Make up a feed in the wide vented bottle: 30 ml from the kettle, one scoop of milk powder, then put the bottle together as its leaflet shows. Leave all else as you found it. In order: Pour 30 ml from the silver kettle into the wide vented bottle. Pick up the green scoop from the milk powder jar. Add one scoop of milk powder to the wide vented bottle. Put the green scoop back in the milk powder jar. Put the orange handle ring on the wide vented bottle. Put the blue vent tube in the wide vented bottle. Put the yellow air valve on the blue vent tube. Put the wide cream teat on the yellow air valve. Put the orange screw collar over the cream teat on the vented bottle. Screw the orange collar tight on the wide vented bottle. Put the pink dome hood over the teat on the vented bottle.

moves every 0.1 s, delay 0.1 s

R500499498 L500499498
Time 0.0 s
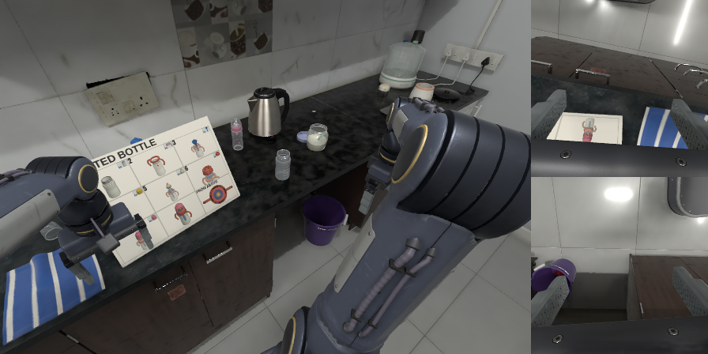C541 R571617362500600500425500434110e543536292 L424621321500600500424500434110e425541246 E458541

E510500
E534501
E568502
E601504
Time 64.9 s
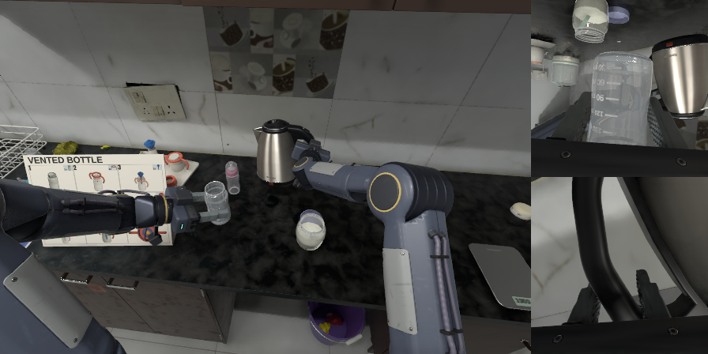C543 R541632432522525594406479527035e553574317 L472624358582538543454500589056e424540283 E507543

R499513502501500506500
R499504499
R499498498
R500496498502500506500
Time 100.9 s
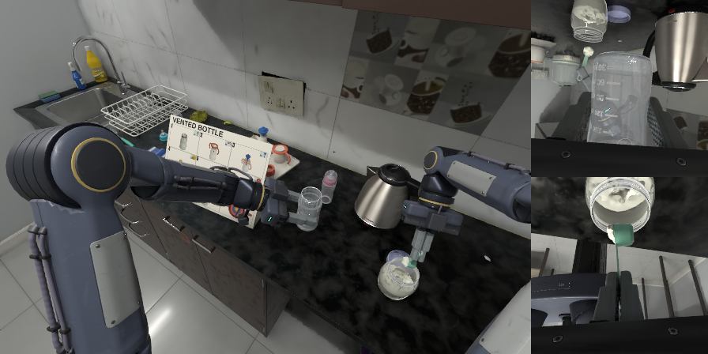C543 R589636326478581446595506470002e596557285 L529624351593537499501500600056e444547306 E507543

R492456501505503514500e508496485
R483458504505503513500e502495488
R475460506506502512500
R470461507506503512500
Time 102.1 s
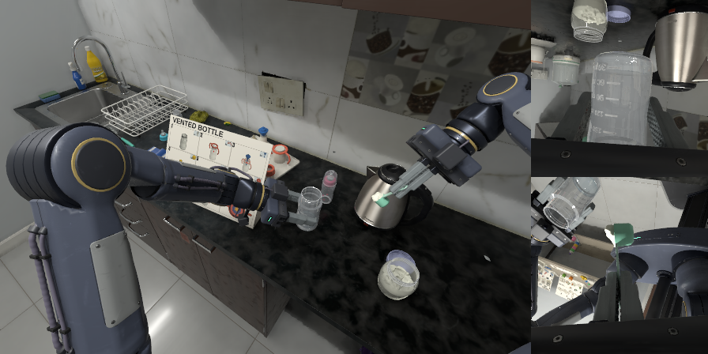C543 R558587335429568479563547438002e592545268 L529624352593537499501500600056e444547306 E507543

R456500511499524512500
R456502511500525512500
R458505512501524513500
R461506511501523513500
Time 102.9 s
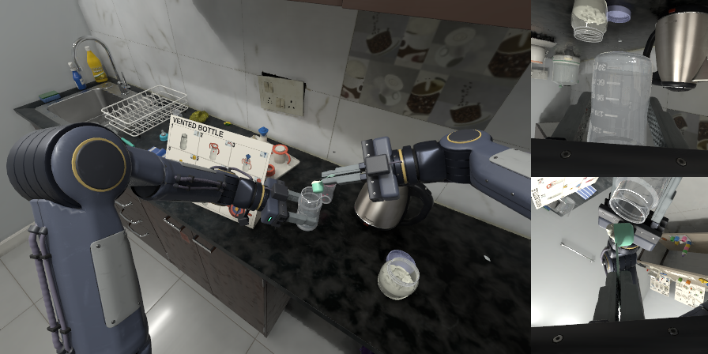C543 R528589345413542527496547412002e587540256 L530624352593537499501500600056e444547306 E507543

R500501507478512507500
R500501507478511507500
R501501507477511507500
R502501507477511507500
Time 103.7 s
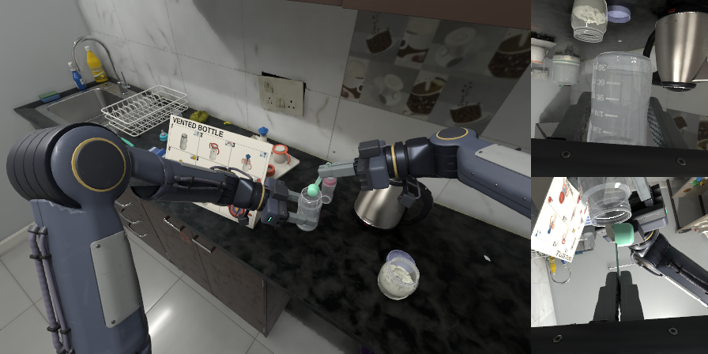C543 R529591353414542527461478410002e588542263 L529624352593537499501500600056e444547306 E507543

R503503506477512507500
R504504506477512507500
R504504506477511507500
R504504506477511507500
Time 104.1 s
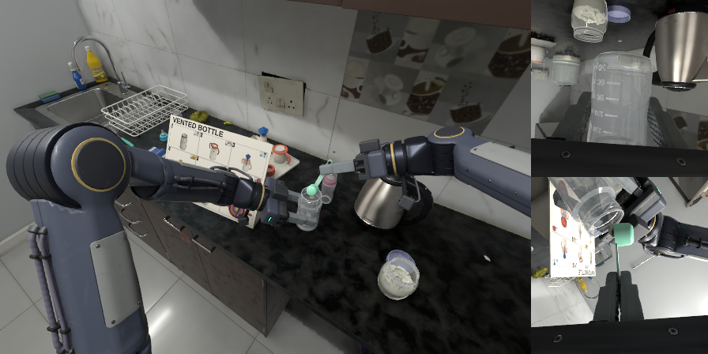C543 R531593356414542528452446431002e588543266 L529624352593537499501500600056e444547306 E507543

R504505505477511507500
R504505504477511507500
R503504503480510506500
R502503503485508505500
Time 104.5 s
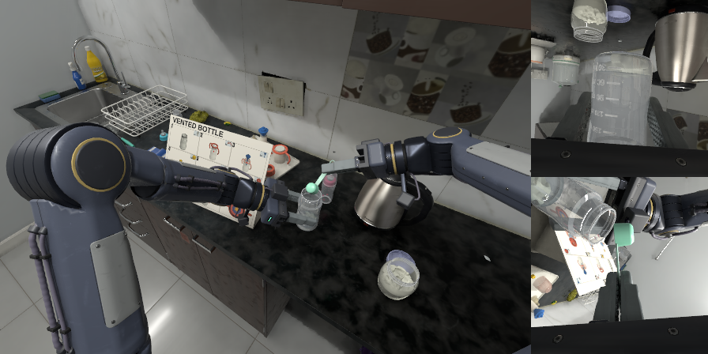C543 R533595358414543527450423462002e588543269 L529624352593537499501500600056e444547306 E507543

R501502501491505503500
hold
hold
hold
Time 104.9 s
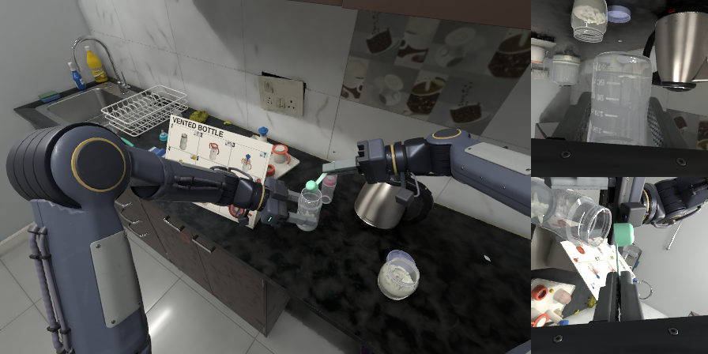C543 R533596359414542527451417474002e588544269 L529624352593537499501500600056e444547306 E507543

hold
R498494497509496497500
R496488495518491494500
R496484493524488493500
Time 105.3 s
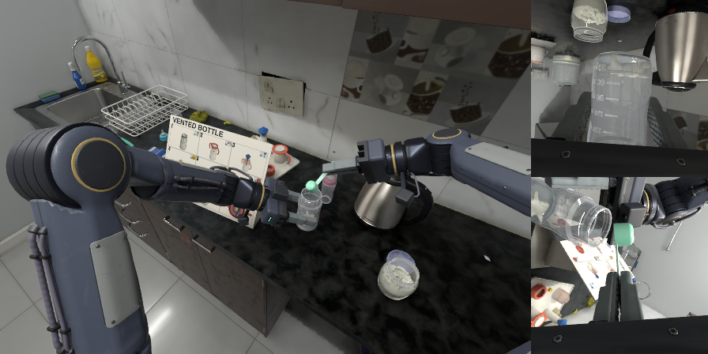C543 R533594359414542528450421465002e587543268 L529624352593537499501500600056e444547306 E507543

R498482492526486492500
R502484490524482491500
R507487488520479490500
R513490486518476490500
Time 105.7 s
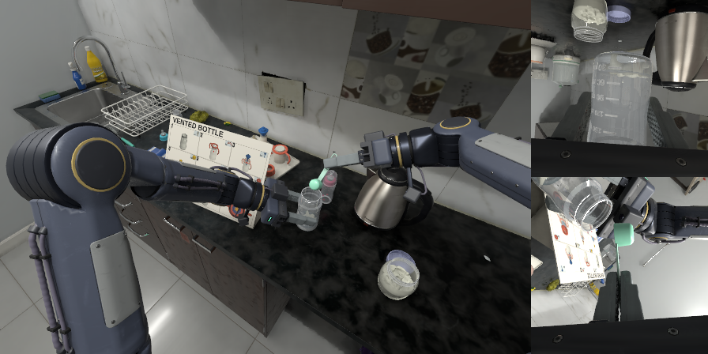C543 R533588355413544522454446429002e588543266 L530624352593537499501500600056e444547306 E507543

R516491485517475489500
R518493485516474489500
R519494485516474489500
R523496484515473491500
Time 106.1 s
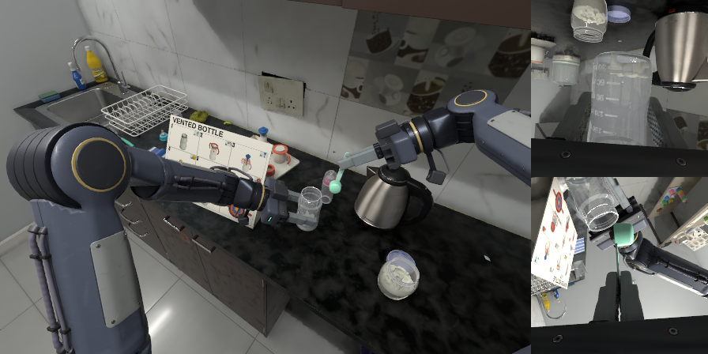C543 R540584350417555503479473406002e589545270 L529624352593537499501500600056e444547306 E507543

R525497482514473493500
R527500481513472494500
R528503481513471494500
R530514482510473494500
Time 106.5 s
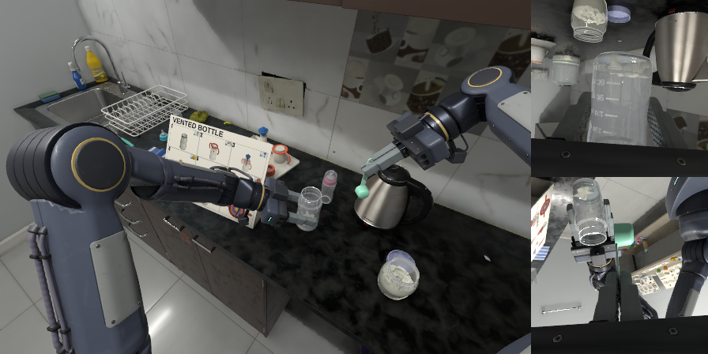C543 R552584342426565483517494402002e591547274 L529624352593537499501500600056e444547306 E507543

R532526483507476494500
R534536483504477494500
R535542483503477493500
R535543484503478494500
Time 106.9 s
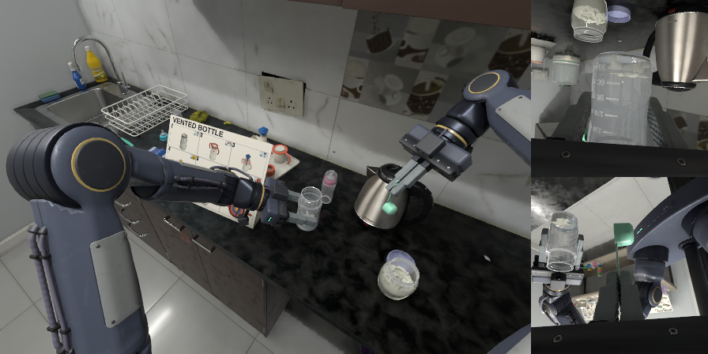C543 R566596335441573466551500414002e594551277 L529624352593538499501500600056e444547306 E507543

R536544485504479495500
R535543486504480496500
R533544485503480497500
R525542488502480498500
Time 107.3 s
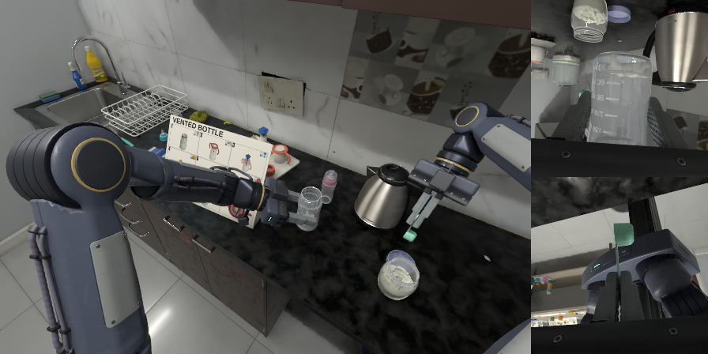C543 R579613330456578455572500431002e597554279 L529624352593537499501500600056e444547306 E507543

R517542492502480498500
R509541496502480498500
R504539498502482499500
R501532499502485499500
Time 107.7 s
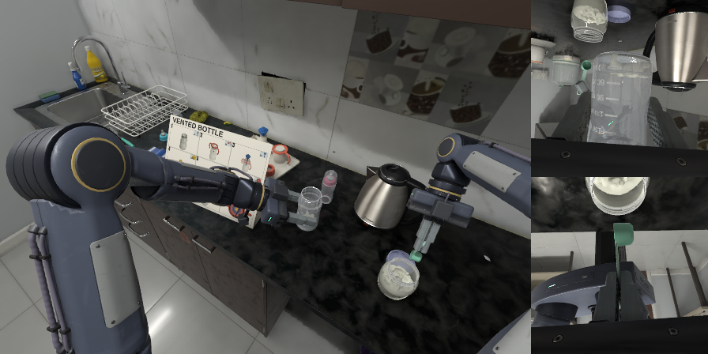C543 R588633326475580446591500458002e601561285 L529624352593538499501500600056e444547306 E507543

R501525499501488499500
R500513499501493500500
R500504499
hold
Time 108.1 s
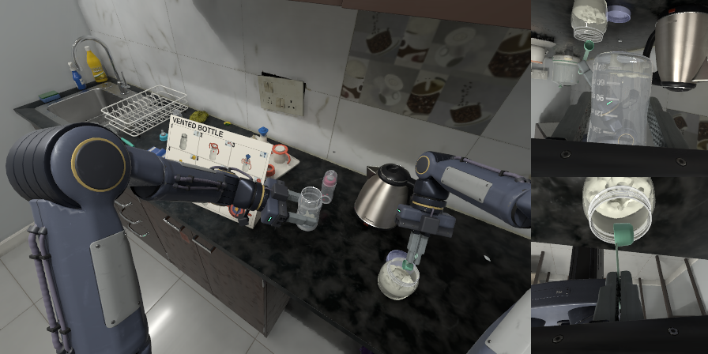C543 R589642326483581444596500471002e601563287 L529624351593538499501500600056e444547306 E507543

hold
R499508499
R500518499
R501528499
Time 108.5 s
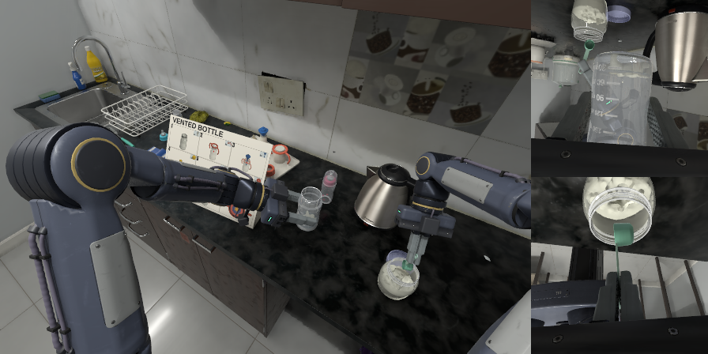C543 R589645326483581444596500471002e602565288 L529624352593537499501500600056e444547306 E507543

R501531499
R500528499
R500522499
R500516499
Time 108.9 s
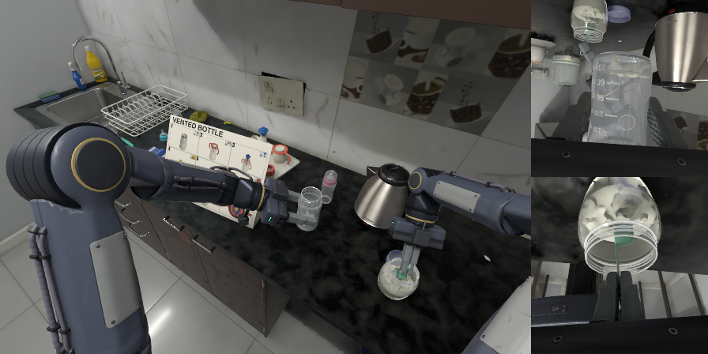C543 R589656326483581444596500471002e604569291 L529624351593538499501500600056e444547306 E507543

R499513499
R499509499
R499506499500500499514
R499503499500500499510
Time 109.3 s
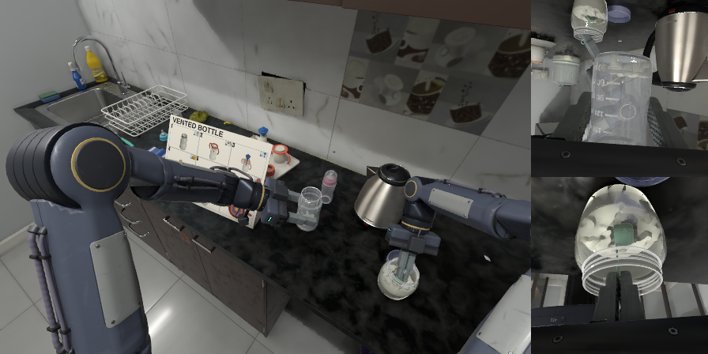C543 R589662326483581444596500471002e605572293 L529624351593537499501500600056e444547306 E507543

R499501499500500500500
hold
hold
hold
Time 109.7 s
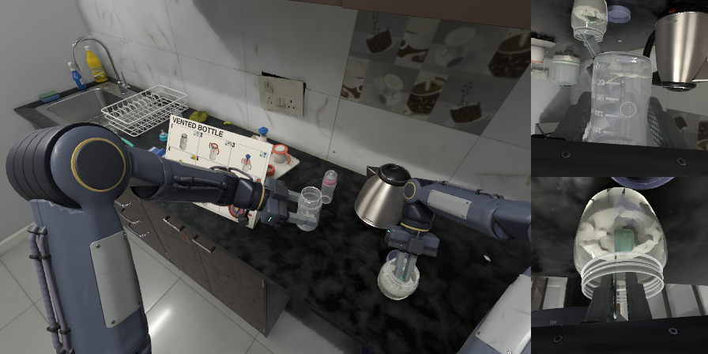C543 R589663326483581444596500471012e605572293 L529624351593537499501500600056e444547306 E507543

hold
hold
hold
hold
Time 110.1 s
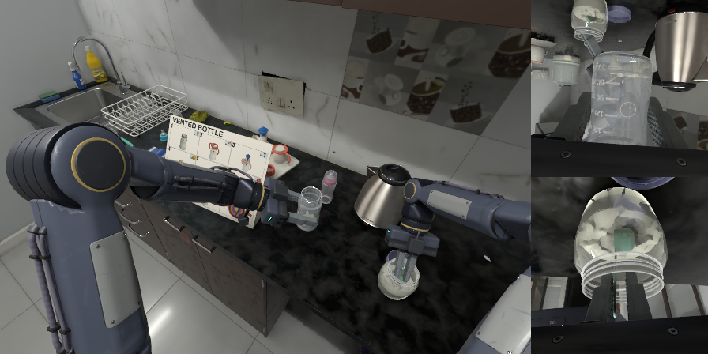C543 R589663326483581444596500471012e605572293 L529624351593537499501500600056e444547306 E507543

hold
hold
R500493501
R500487503
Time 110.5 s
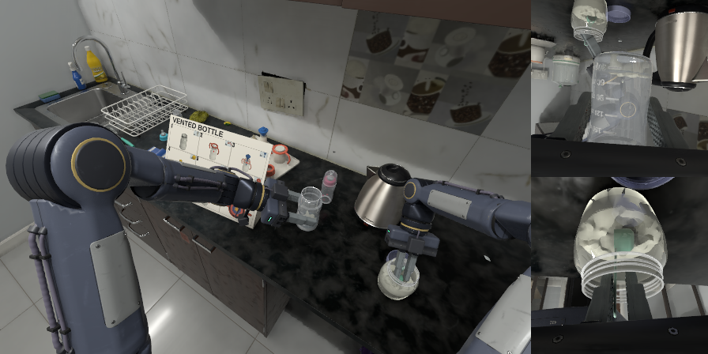C543 R589663326483581444596500471012e604572293 L529624351593537499501500600056e444547306 E507543

R500481505
R500476505
R500466503
R500458501
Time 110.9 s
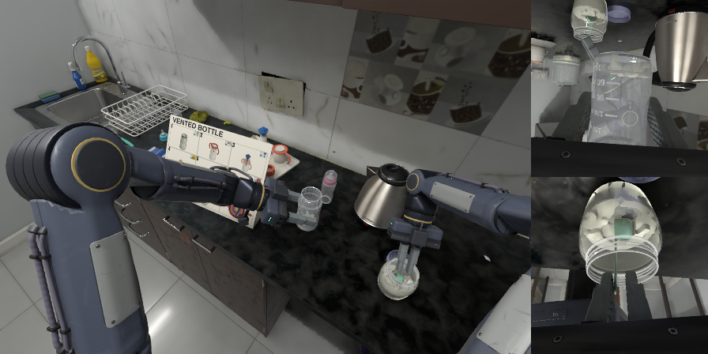C543 R590654328483581444596500471012e603568291 L529624351593537499501500600056e444547306 E507543

R501456499500504499500
R501459497501509498500
R501464497502518497500
R501469498503526496500
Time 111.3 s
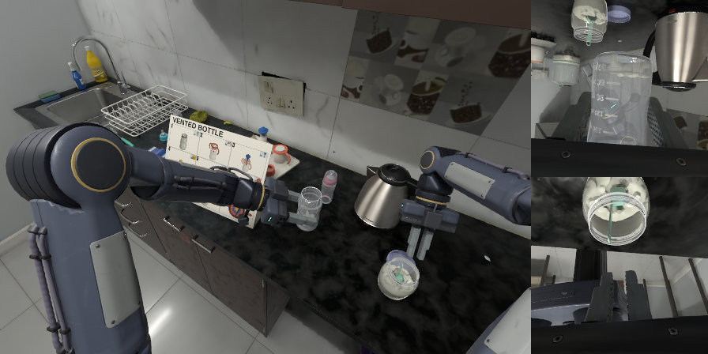C543 R590636328480582447593498462012e601560284 L529624351593537499501500600056e444547306 E507543

R502471498504530495500
R503472497505531495500
R503471497505532495500
R503471498504532495500
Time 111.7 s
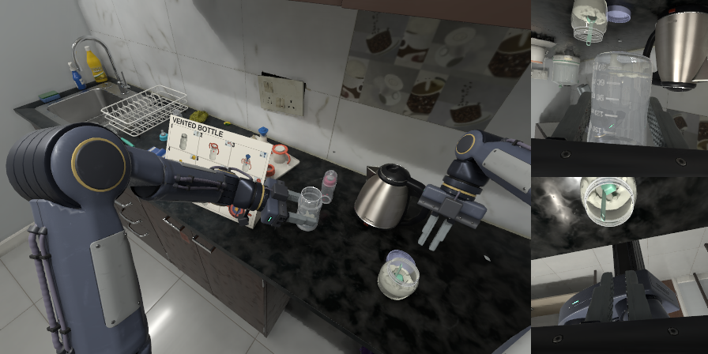C543 R591624328466587465567496426012e598551272 L529624351593537499501500600056e444547306 E507543

R504472498504531495500
R505473498504531495540
R507474496504530495540
R507476495503530495540
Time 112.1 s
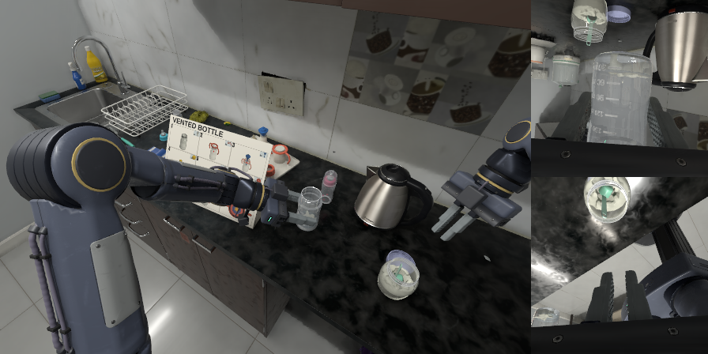C543 R594612327461591487526498404012e592544259 L529624352593537499501500600056e444547306 E507543

R508480494501531496540
R508485493499531496540
R509487492498532496540
R508487491498531497500
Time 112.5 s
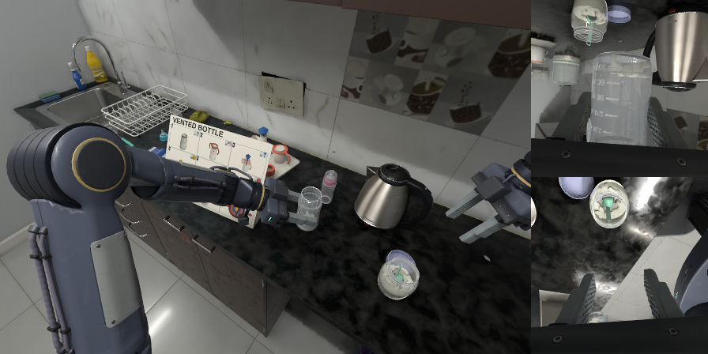C543 R598605325466594505480498402052e586539249 L529624352593537499501500600056e444547306 E507543

R509487490498532497500
R510488489498532497500
R511488488499532497500
R510489488498531497500
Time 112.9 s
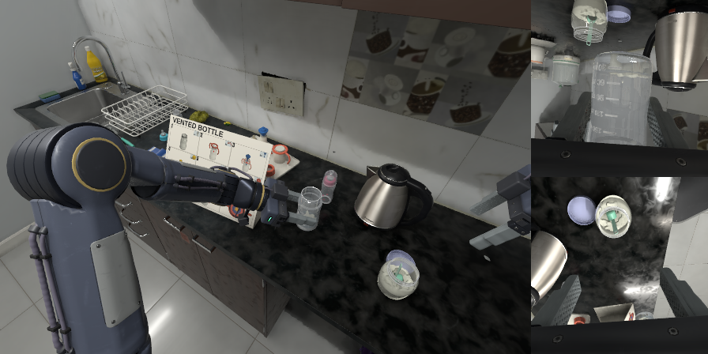C543 R602600321475595517438497422083e580536241 L529624352593537499501500600056e444547306 E507543

R510488489498531497500
R510488489498530497500
R508490491499524497500
R505493494499515498500
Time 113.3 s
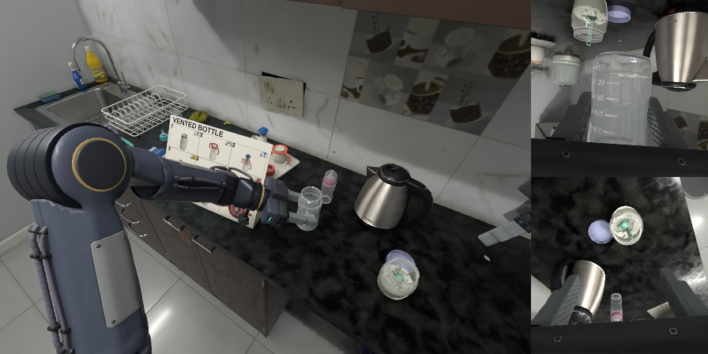C543 R607595317489597522410499457083e575535235 L529624352593537499501500600056e444547306 E507543

R502496497499507499500
hold
hold
R499500498500500500500
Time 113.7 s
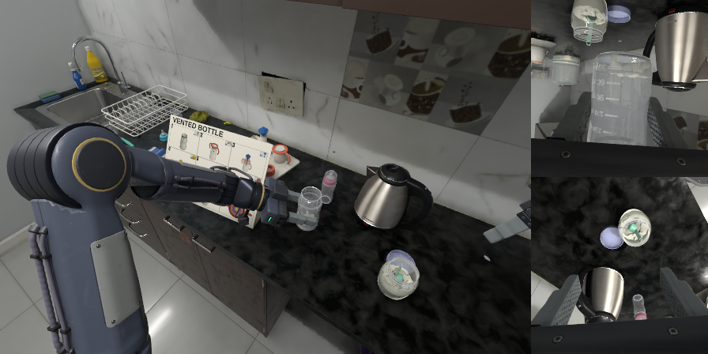C543 R608594316492597522406500466083e574535234 L529624352593537499501500600056e444547306 E507543

hold
R499499499 E497501
E481510
E452525
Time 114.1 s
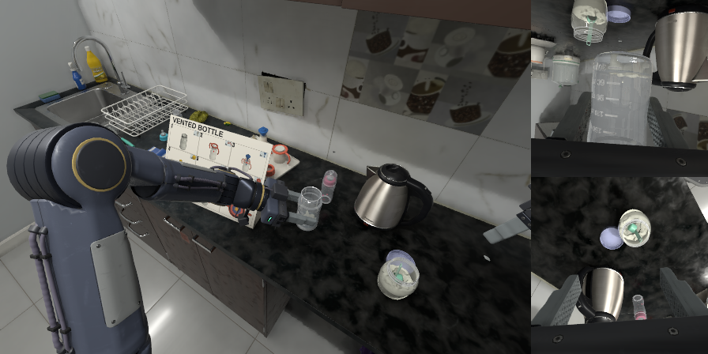C543 R607594317492597522406500466083e574535235 L529624352593537500500500600056e443547306 E507543

E421542
E403552
E404552
E428539
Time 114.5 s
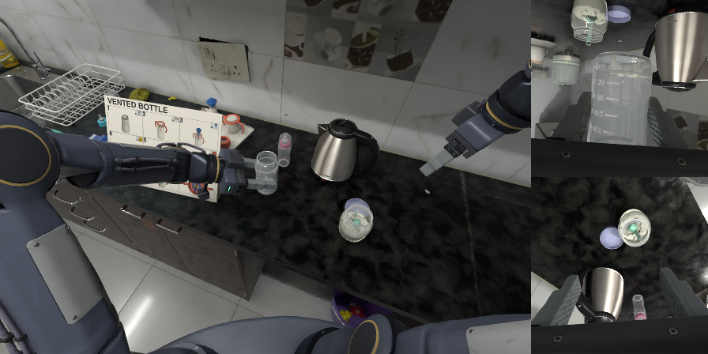C553 R574590349485597519422500438083e569532260 L489621358588537529469500595056e422543287 E488553

hold
hold
hold
hold
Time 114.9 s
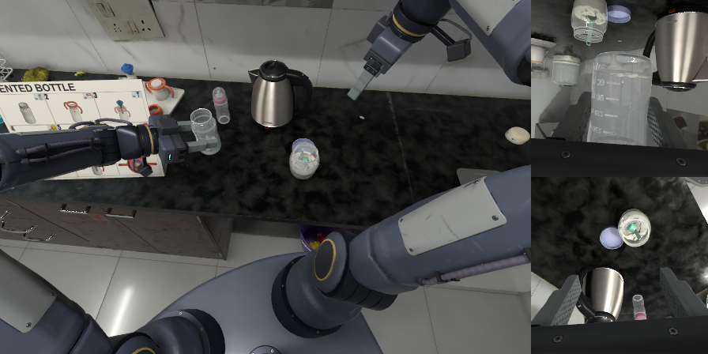C559 R551589363482597515435500424083e562530275 L465619355581537545451500587056e413542273 E477559

hold
hold
hold
B501502501
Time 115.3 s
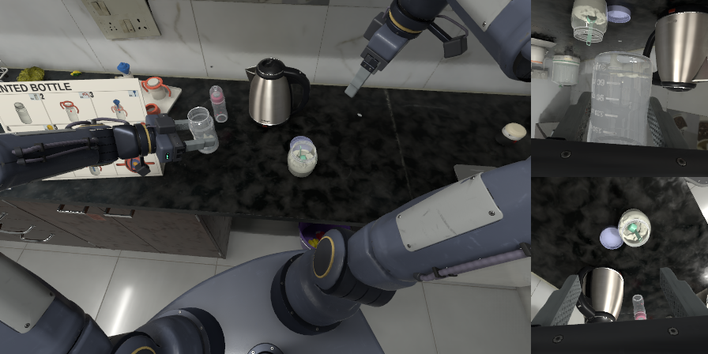C559 R550589363482597515435500424083e562530275 L465619355581537545451500587056e413542273 E477559

B506509505
B512518510
B518528514
B523537519
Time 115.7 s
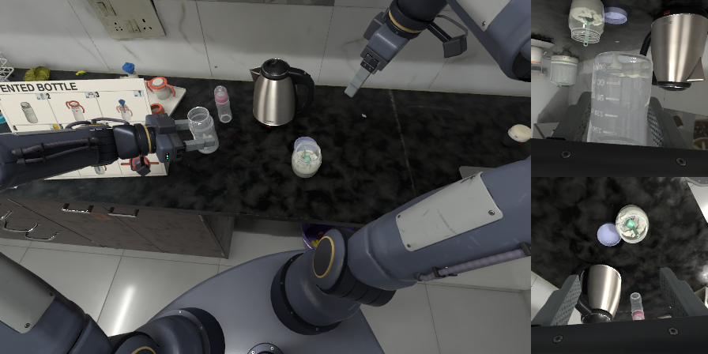C559 R550589363482597515435500424083e561530276 L464619355581538546451500587056e412542273 E477559

B527544523
B530549526
B533554527
B534556529
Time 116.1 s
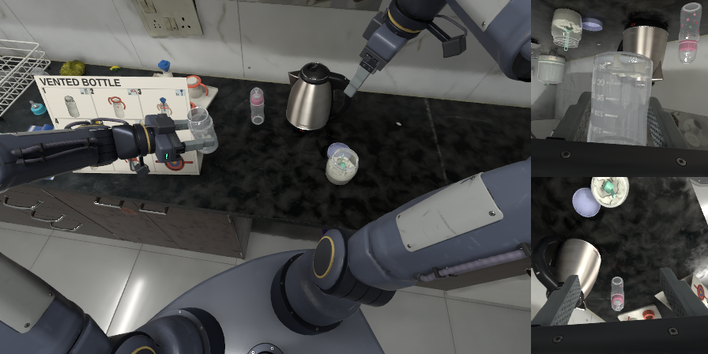C559 R550589363482597515435500424083e562530275 L464619355581538546451500587056e412542273 E477559

B535558530
B534555529
B533553527
B529548525
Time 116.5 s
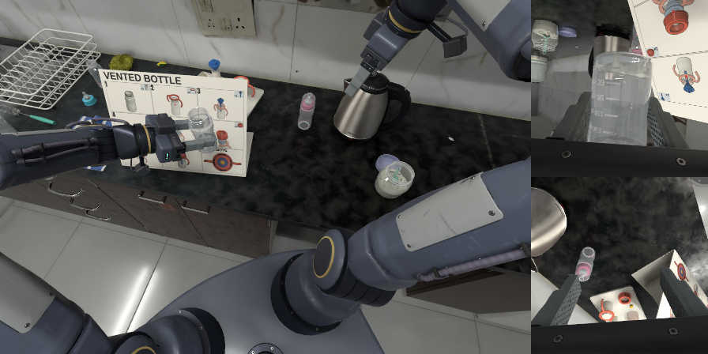C559 R550589363482597515435500424083e562530275 L465619355581537545451500587056e413542273 E477559

B525542522
B521534518
B516525513
B510516508
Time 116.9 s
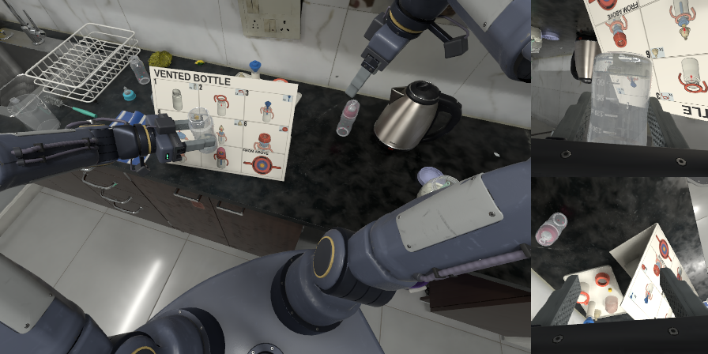C559 R550588363482597515435500424083e561530275 L465619355581537545451500587056e412542273 E477559

B505507504
B506505504
B514509508
B523516513
